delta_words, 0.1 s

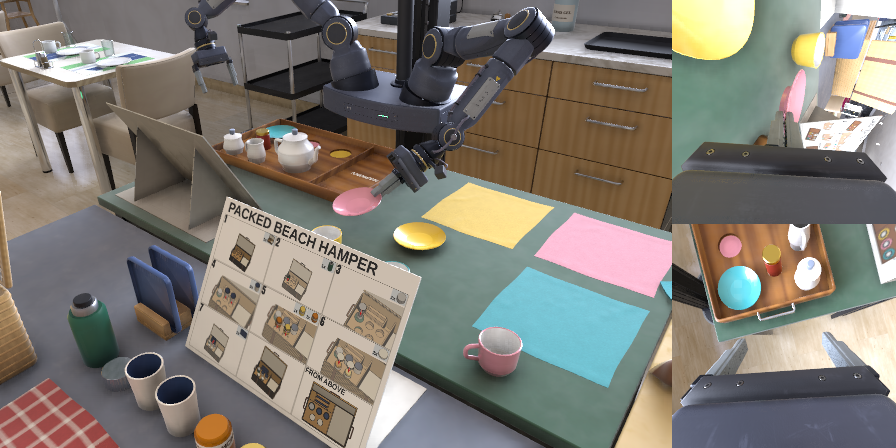R -412 526 1834, 28 90 -32, -76 0 -65, 109. L 83 631 1208, -79 54 -28, -51 -84 -17, 2. Base. Camera 711, -2 51 86, 100 3 0

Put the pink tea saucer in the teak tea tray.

R right 0 L right 13 up 19 away 14 cw 4 tipleft 1 close 2 B500500500
